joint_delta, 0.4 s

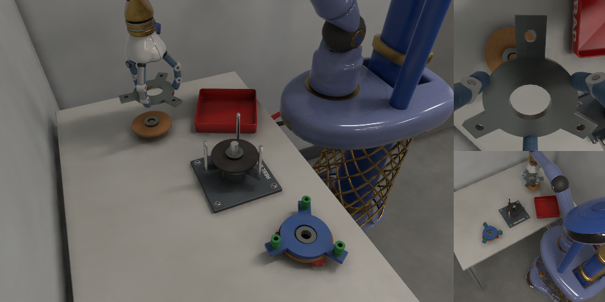R joints -12 33 -19 77 11 72 -130, 586 -7 151, -1 0 -100, -52 85 1, 91, tips 0 -53 146, 46 29 146, -45 28 146. Torso joints 498. Camera 673 758 647, -25 -68 -69, -94 35 -1

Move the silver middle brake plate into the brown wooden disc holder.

R530577496516532409452485t500538490i450471478m550475479
